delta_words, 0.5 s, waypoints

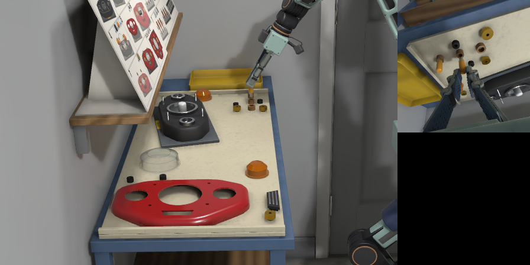R 137 715 2055, -50 87 3, -6 0 -100, 13. Base. Camera 809, -2 40 92, 100 5 0

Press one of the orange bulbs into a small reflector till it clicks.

R left 13 up 18 near 2 tipaway 0 close 6 B500500500
